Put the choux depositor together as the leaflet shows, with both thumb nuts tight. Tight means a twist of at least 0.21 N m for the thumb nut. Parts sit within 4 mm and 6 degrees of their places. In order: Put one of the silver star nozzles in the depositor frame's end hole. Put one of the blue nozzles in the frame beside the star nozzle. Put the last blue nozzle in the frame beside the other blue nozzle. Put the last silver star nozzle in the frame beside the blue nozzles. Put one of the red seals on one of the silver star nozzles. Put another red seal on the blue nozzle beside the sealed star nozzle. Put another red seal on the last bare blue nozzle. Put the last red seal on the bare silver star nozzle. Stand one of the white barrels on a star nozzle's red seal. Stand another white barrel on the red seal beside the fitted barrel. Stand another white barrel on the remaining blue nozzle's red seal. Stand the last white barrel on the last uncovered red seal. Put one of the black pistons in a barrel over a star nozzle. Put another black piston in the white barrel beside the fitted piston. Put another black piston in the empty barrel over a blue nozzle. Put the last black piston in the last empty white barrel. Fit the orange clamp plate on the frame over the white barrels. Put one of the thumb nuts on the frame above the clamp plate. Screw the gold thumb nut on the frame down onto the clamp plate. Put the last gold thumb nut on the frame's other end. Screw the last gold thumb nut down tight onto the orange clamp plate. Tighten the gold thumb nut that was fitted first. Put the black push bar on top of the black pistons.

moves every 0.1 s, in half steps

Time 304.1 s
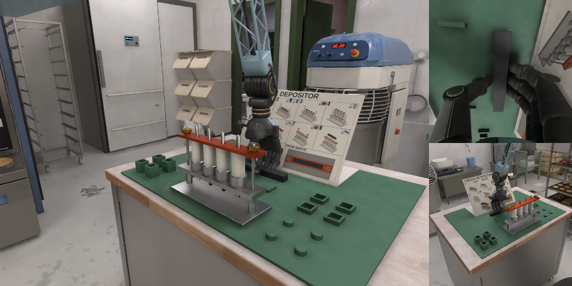C517 R538585462504600503571495570029t500473676i530525678m500525678r470524678e505414413

Rt500501500i500495500m500495500r500496500
Rt500499500r500501500
Rt500506498i500498499m500499499r500497499
Rt500514495i500495498m500496498r500494498
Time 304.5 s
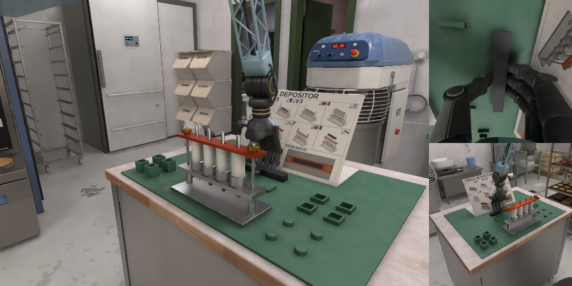C517 R538585462504600503571495570026t500473676i530522678m500522678r470522678e505414413

Rt500520493i500492497m500493497r500491497
Rr500491497
Ri500490497m500491497r500490497
Rr500489497
hold
R500496500
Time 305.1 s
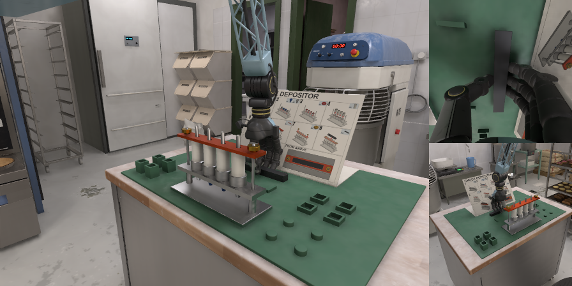C517 R538585462504600503571495570023t500476675i530522678m500522677r470522678e505414413

R500492500
R500474500
R499446498
R497418495
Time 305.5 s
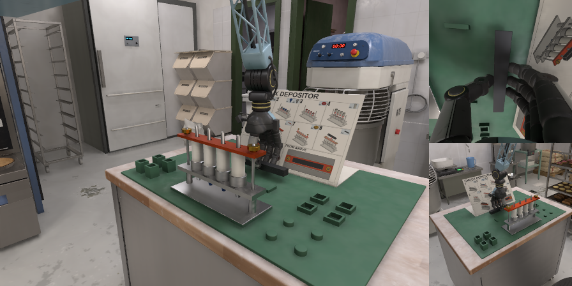C517 R538580462504600503571495570023t500476675i530522678m500522677r470522678e504410412

R492398491
R489390486
R483388480
R476392470
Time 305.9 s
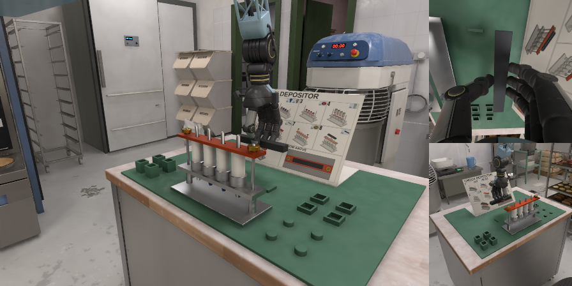C517 R535556459504600504571494570023t500476675i530522678m500522677r470521678e501390407

R468396463
R459406453
R451416441
R444432429
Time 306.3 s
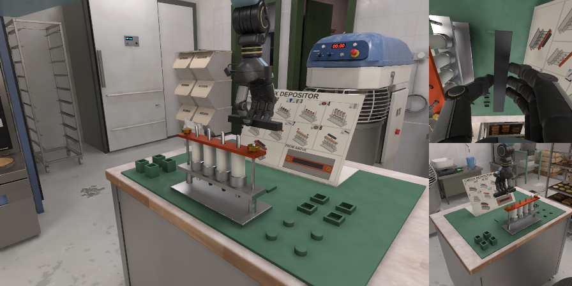C517 R527537448504600504571494570023t500476675i530522678m500522677r470521678e495370399

R437446421
R432464417
R432478417
R439490425
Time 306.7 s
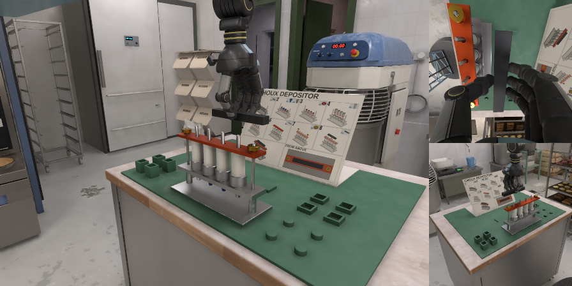C517 R515531434504600504571494570023t500476675i530522678m500522677r470521678e488356391

R452496442
R472498466
R489500486
hold
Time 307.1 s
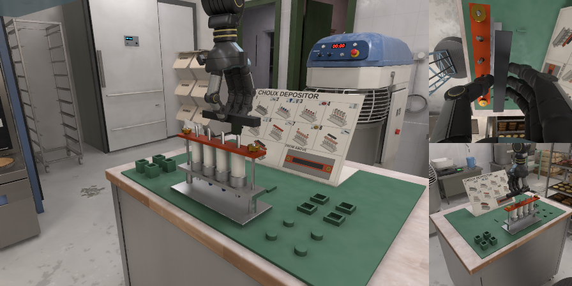C517 R508530425504600503571495570023t500476675i530522678m500522677r470521678e485353389

hold
hold
R489498490
R477500479
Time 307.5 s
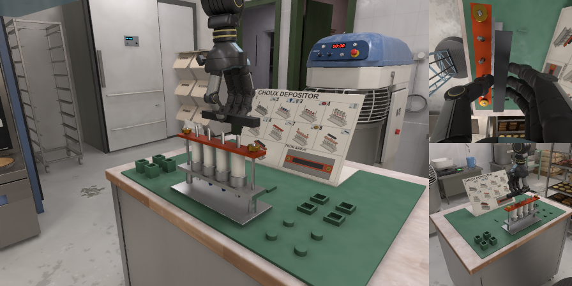C517 R507531424504600503571495570023t500476675i530522678m500522677r470521678e485353389

R467500469
R463502464
R468508468502500499500
R475514475
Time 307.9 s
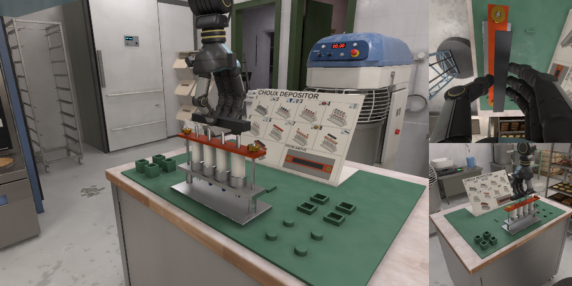C517 R501531419504600504571494570023t500476675i530522678m500522677r470521678e482351388

R486518485
R495518496
R500520500
R500520500
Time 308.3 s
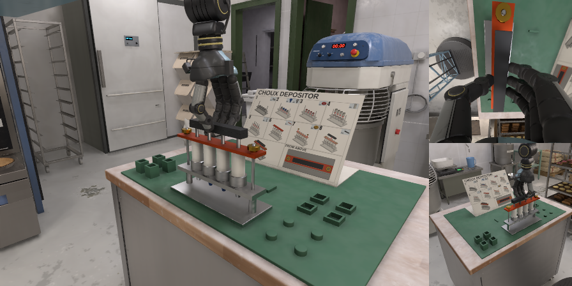C517 R499536417505600504571494570023t500476675i530522678m500522677r470521678e483354391

hold
hold
hold
hold
hold
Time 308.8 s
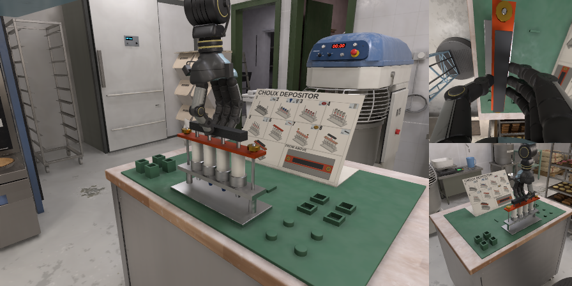C517 R499537417505600504571494570023t500476675i530522678m500522677r470521678e483355392

R500500500
hold
Rt500511496i500493497m500494498r500492497
Rt500503499i500498499m500498499r500498499
R502498499t500499500i500501500m500501500r500501500
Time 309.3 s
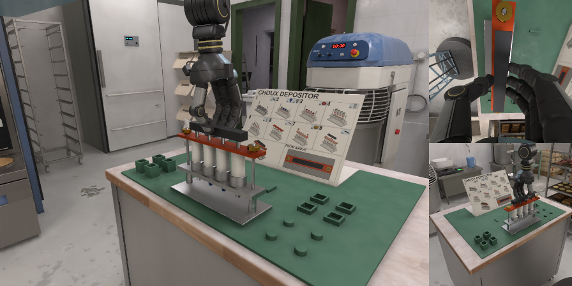C517 R499537417505600504571494570024t500475675i530522678m500522677r470522678e483355392

hold
Ri500501500m500501500r500501500
R500498500t500499500i500501500m500501500r500501500
R500492500t500497500i500504500m500504500r500504500
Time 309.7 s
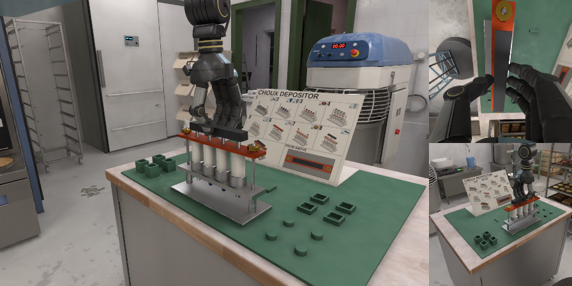C517 R499537417505600504571494570027t500474675i530524678m500524677r470523678e483355392

R500480500t500494500i500506500m500506500r500507500
R499462498t500494500r500506500
R499438498t500497500
R499418498
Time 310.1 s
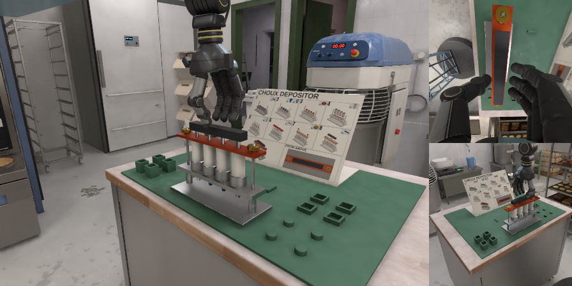C517 R499530417505600504571494570038t500468675i530529678m500529678r470530678e481349387

R499408498
R500412500
R500430500
R500454500
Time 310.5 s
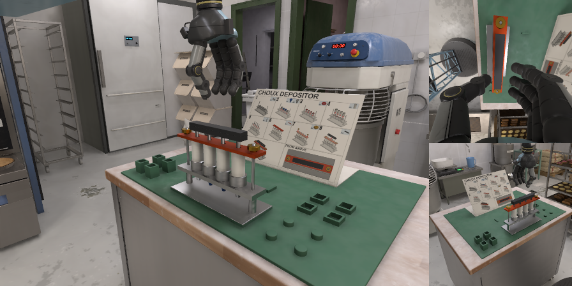C517 R499512417505600505571494570038t500468675i530530678m500530678r470530678e474337375

R500478500
hold
hold
hold
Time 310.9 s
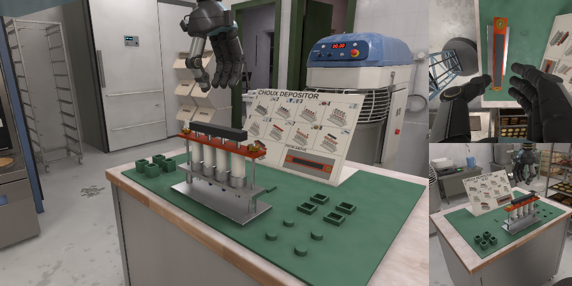C517 R499510417505600504571494570038t500468675i530530678m500530678r470530678e473335373

hold
hold
hold
hold
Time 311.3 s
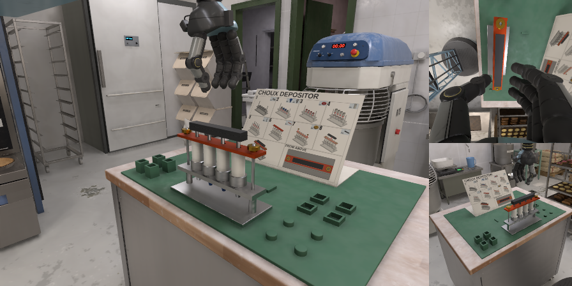C517 R499510417505600504571494570038t500468675i530530678m500530678r470530678e473335373

hold
hold
hold
hold
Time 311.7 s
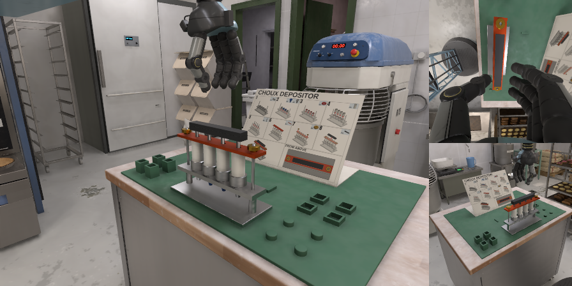C517 R499510417505600504571494570038t500468675i530530678m500530678r470530678e473335373

done
